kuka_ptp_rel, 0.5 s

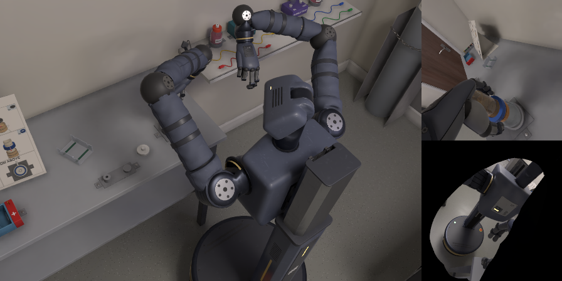R joints 118 37 -91 95 -28 106 92, 370 -130 1062, 0 0 -100, -94 34 0, 44, tips 15 18 125, 23 76 125, 6 76 125, -10 40 66, -21 39 60. L joints 130 10 -122 93 110 -100 146, 508 107 960, 0 0 -100, -17 -99 0, 64, tips 15 -7 124, 21 -87 125, 4 -86 125, -13 -87 121, -27 -89 109. Torso joints 549. Base. Camera -382 665 2063, 47 -41 -78, -58 -81 8

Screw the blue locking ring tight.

R: PTP_REL {A1 0.01, A2 0.05, A3 0.02, A4 0.06, A5 0.01, A6 -0.01, A7 0.01}
R: GRIP(43.6)
L: PTP_REL {A1 0.18, A2 0.04, A3 0.09, A4 0.54, A5 -0.39, A6 0.28, A7 0.02}
L: GRIP(55.0)
L: SET_thumb({thumb_x 0.0, thumb_y -3.1, thumb_z 0.0})
L: SET_index({index_x 0.2, index_y 2.1, index_z 0.0})
L: SET_middle({middle_x 0.0, middle_y 1.6, middle_z 0.0})
L: SET_ring({ring_x -0.1, ring_y 5.8, ring_z 0.0})
L: SET_little({little_x 0.0, little_y 5.4, little_z 0.0})
